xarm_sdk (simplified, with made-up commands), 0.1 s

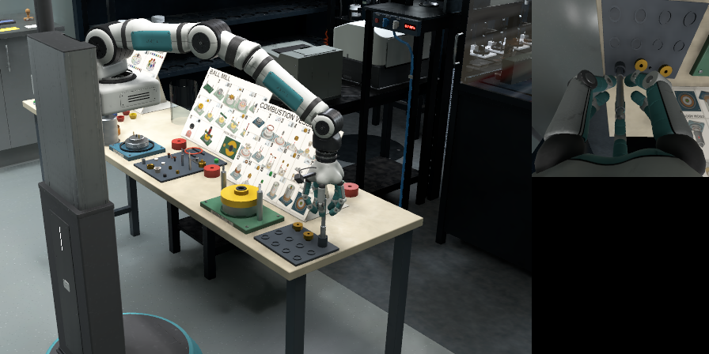R 357 -648 977, 0 0 -100, 80 60 0, 34, tips 0 -23 147, 23 -8 147, 15 21 147, -15 20 147, -25 -8 147. Base. Camera -909 -1968 1855, 57 72 -40, 78 -62 1
arm.set_servo_cartesian([357.0, -647.6, 976.5, 179.9, -0.2, 126.6])
arm.set_gripper_position(180)
arm.move_thumb(0.0, -23.3, 146.9)
arm.move_index(22.9, -7.6, 147.2)
arm.move_middle(15.4, 21.1, 146.9)
arm.move_ring(-15.0, 19.9, 147.1)
arm.move_little(-25.1, -8.4, 146.6)
base.move(0.0, 0.0, 0.0)

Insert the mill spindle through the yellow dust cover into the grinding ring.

arm.set_servo_cartesian([357.2, -648.2, 959.2, 180.0, 0.0, 126.6])
arm.set_gripper_position(124)
arm.move_thumb(0.0, -17.3, 146.9)
arm.move_index(16.9, -5.6, 147.1)
arm.move_middle(12.4, 17.1, 146.9)
arm.move_ring(-11.0, 14.9, 147.0)
arm.move_little(-20.1, -6.4, 146.6)
base.move(0.1, 0.0, 0.0)
